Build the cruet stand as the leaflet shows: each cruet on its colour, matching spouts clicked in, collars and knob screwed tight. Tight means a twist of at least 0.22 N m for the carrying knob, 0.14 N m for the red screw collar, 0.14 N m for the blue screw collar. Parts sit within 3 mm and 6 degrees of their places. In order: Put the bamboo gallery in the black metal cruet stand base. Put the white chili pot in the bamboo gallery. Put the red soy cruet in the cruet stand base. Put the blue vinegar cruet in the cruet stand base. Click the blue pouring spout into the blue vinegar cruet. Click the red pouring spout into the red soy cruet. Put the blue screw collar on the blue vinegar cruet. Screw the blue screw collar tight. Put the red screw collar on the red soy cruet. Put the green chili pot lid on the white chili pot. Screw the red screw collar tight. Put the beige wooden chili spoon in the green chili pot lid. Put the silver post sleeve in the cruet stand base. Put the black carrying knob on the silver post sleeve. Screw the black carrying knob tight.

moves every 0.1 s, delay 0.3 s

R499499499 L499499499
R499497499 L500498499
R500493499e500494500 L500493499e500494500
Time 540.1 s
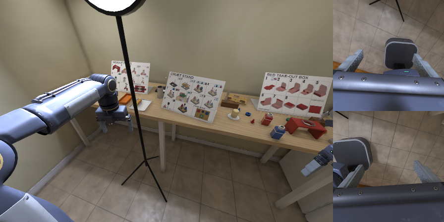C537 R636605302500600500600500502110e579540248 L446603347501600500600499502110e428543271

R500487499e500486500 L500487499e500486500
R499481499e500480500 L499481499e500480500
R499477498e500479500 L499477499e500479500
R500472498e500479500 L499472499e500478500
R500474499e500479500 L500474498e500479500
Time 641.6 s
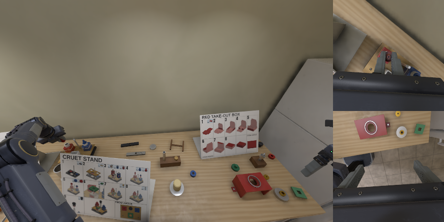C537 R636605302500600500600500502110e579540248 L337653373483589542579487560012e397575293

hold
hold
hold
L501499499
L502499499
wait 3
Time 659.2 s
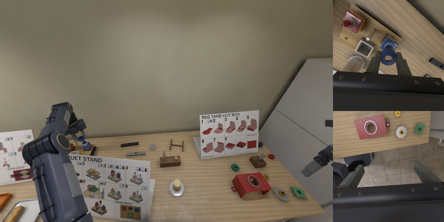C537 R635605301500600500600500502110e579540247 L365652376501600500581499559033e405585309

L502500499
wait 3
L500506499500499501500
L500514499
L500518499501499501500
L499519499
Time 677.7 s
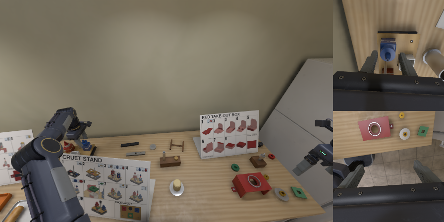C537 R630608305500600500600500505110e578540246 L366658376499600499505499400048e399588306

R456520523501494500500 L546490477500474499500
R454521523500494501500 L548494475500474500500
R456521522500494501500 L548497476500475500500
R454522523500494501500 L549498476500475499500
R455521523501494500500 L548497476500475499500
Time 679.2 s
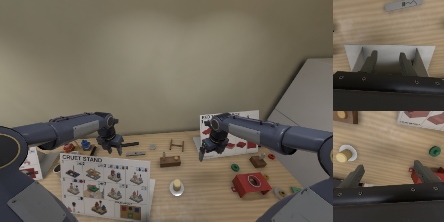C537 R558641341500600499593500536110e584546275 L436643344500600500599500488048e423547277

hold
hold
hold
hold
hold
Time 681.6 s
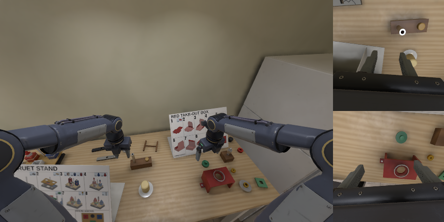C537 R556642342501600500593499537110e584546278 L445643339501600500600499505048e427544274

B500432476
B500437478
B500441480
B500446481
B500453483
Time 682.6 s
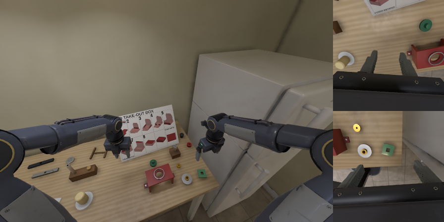C537 R555642342500600500593500537110e581546278 L445643339500600500600500505048e423544274

L498500499
hold
hold
hold
R496500509500500500460
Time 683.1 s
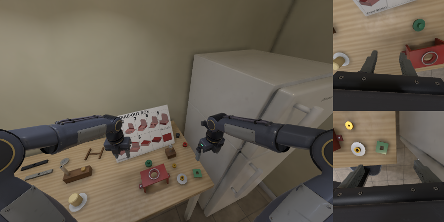C537 R555642342500600500593500537110e584546278 L445643339500600500600500505048e426545274

R491501521500500500460
R487502534500500500460
R485503543
R483504547501500500460
R483504548501500500471
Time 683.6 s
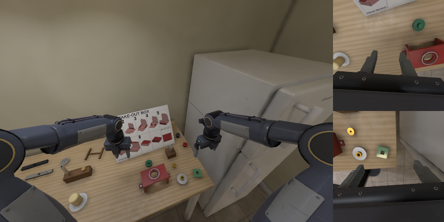C537 R552642351500600500593500537095e582550287 L445643339500600500600500505048e426545275

R483506546
R483510545
R484519544
R485527539
R488536531
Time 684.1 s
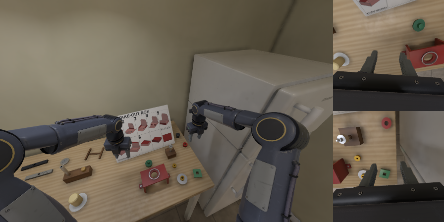C537 R543645374500600500593500537051e576559304 L445643339500600500600500505048e426544274

R492542522501499500500
R496547513
R498548506
R500539502
R502527500e503516507
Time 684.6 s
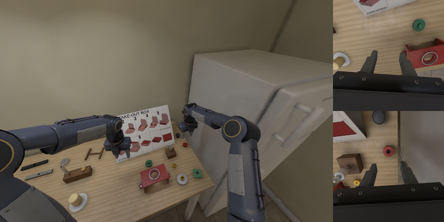C537 R537664391500600499593500538051e566577322 L445643339500600500600500505048e426544274

R502514499
hold
R500500498
hold
R500500499
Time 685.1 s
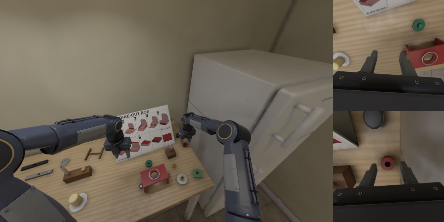C537 R537680392500600500593500538051e565587327 L445643339500600500600500505048e426544274

R500506498
R499513497
R499515497
R500512498
R500506498
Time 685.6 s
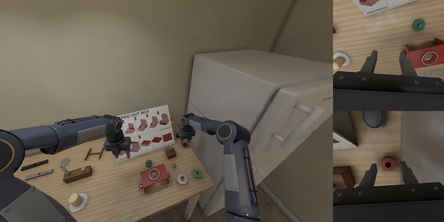C537 R537683392500600500593500538051e565588328 L445643339500600500600500505048e426544274

hold
hold
R500499499500500500460
R500499499500500500460
R500499499500500500460
hold
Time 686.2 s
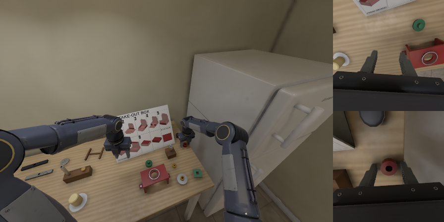C537 R536686392500600500593500538051e565589329 L445643339500600500600500505048e426544274

R500499499500500500460
R500499499500500500465
hold
hold
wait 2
R501489499
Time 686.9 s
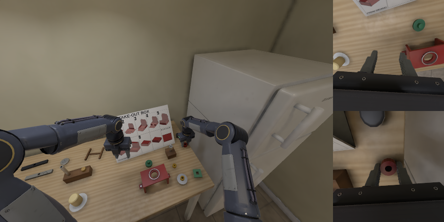C537 R536686392500600500593500538034e565590329 L445643339500600500600500505048e426544274

R501476499
R501461498500497500500
R501451497500495500500
R503447493500494500500
R505449488500493500500 L502499499500500500515
R510452479500492500500 L511500499
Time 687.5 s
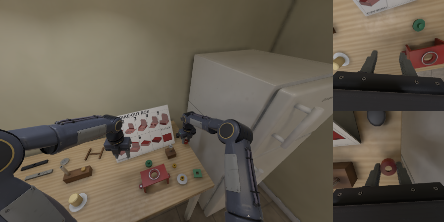C537 R537674391500600500592500540034e565584326 L445643339500600500600500505048e426544274

R514459470499492500500 L523500499
R517469462499492500500 L537500498
R518476456499492500500e524473465 L549500498
R519486453499493500500 L553501498
R521492451500494500500 L554502499
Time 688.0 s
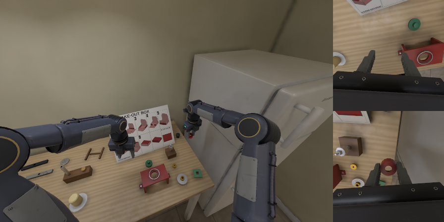C537 R542649381500600501585500552034e571568314 L452643339500600500600500505063e427545275

R521495450500494500500 L554502499
R521496450499494500500 L554501498
R521497451499494500500 L553501498
R520497451499494500500 L553501499
R520497451500494500500 L553501500
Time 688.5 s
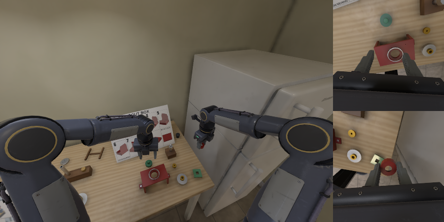C537 R554643353500600501577499564034e584551288 L484644339500600500600500505063e440546287

R520497450500494500500 L553502500
R520497451499494500500 L552502500
R520497451499494500500 L552502499
R521497449499495500500 L554503497
R520497452500495500500 L553507496
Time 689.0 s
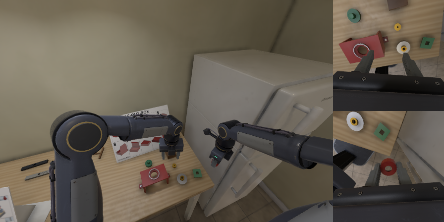C537 R564642330500600501570499572034e585544267 L510645340500600500600500505063e455550295

R516497461500495500500 L549515498
R510498473499497500500 L543524500
R504499487 L534535501
R501499496 L525543500e526528513
L514548500
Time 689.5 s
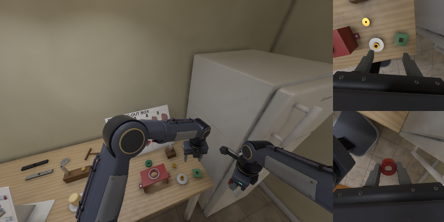C537 R574641306499600501563500578034e577540241 L538650340500600500600500505063e476559302

R499499499 L505549500
L501541500
L500529499
L499514499
L498505499
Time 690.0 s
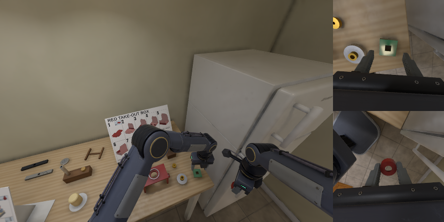C537 R575641304500600500562500578034e575540237 L549677340500600500600500505063e491575309

hold
hold
hold
hold
L498499499
R498499499
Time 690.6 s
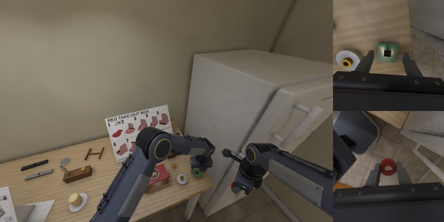C537 R575641304500600500562500578034e575540237 L549681340500600500600500505063e492577309

hold
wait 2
L498504499
L498509498
L498511498500499499500
L499510499
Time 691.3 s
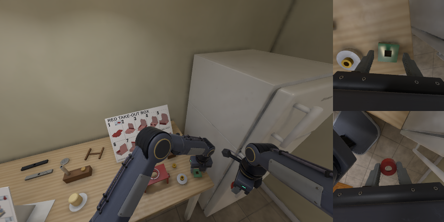C537 R575641304500600500562500578034e575540237 L548681340500600500600500505063e492577309

L499505499
hold
hold
L499500499500500500460
L499500499500500500460
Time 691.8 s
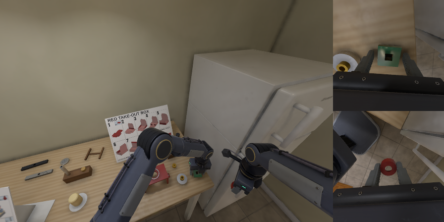C537 R575641304500600500562500578034e575540237 L548685340501600500600499506063e493579310

L499499499500500500460
L499499499501500500460
L499499499501500500460
L499499499500501500490
L499499499500501500490
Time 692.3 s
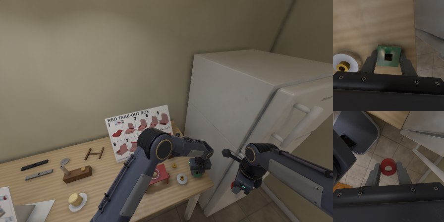C537 R575641304500600500562500578034e575540237 L548686340501600500600499506048e493579310

L499499499500500500490
hold
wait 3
R500499501500505500500
R502500503500512500500 L500498499
R504500505500520500500 L500490499
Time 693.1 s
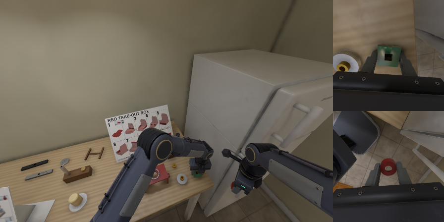C537 R575641304500600500562500578034e575540237 L548685340501600500600499505048e493579310

R505500507500526499500 L499478499
R506499508500529499500 L499465499
R506499508500530500500 L499456499
R506500508501530500500 L500451499
R505500507501528500500 L499450499
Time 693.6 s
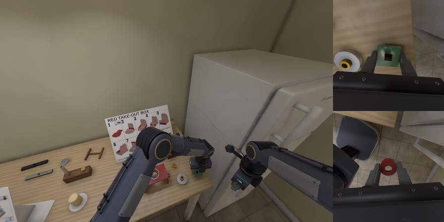C537 R577641307500600500585500553034e576540241 L548679340501600500600499505048e491574308

R504499505500522500500 L499451499
R503499504500515500500 L500455498e490487493
R501499502500508499500 L500464499
L498473500
R498499499500500500500 L498486499
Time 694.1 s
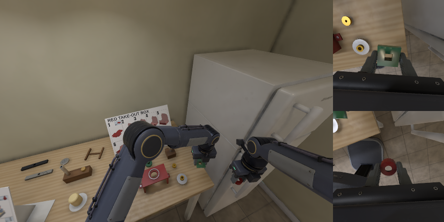C537 R581641311500600500600500509034e578540245 L548655340501600500600499505048e486565303

hold
hold
hold
hold
B499501500
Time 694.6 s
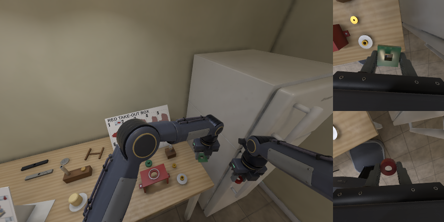C537 R581641312500600500600500502034e578540246 L548644340501600500600499505048e483562301

B496504500
R499499498 B491508501
B487512502
B482516502
B478519502
B473523503
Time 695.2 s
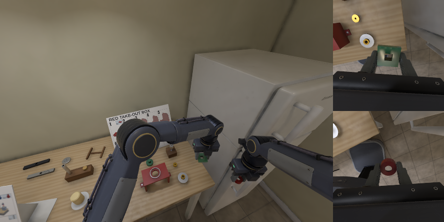C537 R581641311500600500600500502034e578540245 L548644339501600500600499505048e484562302

B469527504
B465531504
B462534505
B459536505
B456539505
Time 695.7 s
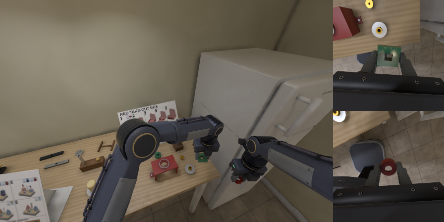C537 R581641311500600500600500502034e579540247 L548644339501600500600499505048e485562303

B453541505
B450544506
B448546506
B447547506
B447547507
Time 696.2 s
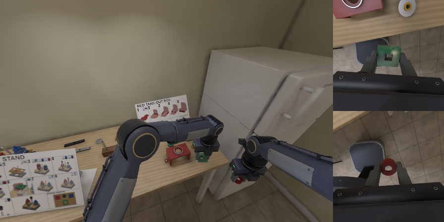C537 R581641311500600500600500502034e580540247 L548644339501600500600499505048e486562304

B445549507
B444549507
B445548506
B446548506
B446548506
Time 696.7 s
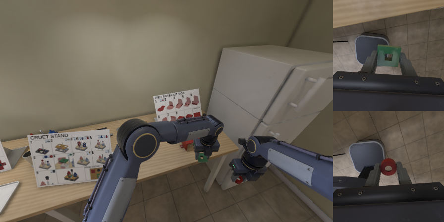C537 R581641312500600500600500502034e581540248 L548644339501600500600499505048e486562304

B448546506
B449545506
B451543506
B453541506
B456539505
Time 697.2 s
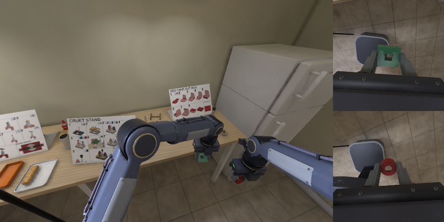C537 R581641312500600500600500502034e581540248 L548644340501600500600499505048e486562304

B460535505
B463532505
B467530504
L500499499 B470527503
B474523503
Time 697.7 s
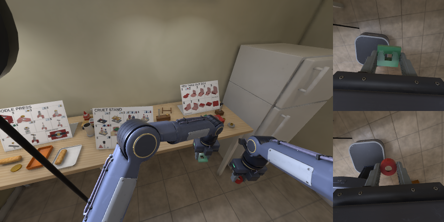C537 R581641312500600500600500502034e579540246 L548644340501600500600499505048e484562302

B478519503
B483516502
B487511501
B492507501
hold
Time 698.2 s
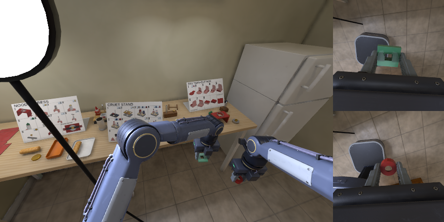C537 R581641312500600500600500502034e579540247 L548644340501600500600499505048e485562303

B499503500
B499506499
B497511499
B496516499
B495521499
